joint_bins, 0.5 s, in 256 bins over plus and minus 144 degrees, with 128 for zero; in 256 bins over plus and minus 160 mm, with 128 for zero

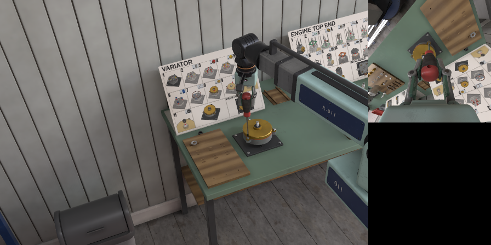R joints 77 92 62 62 0 -92 49, 177 -571 226, 0 0 -100, 80 -60 0, 31. Torso joints 673. Base. Camera 714 546 1120, -20 -76 -62, -94 33 -11

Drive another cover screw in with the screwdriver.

128 128 127 127 128 128 72 60 128 128 128 128
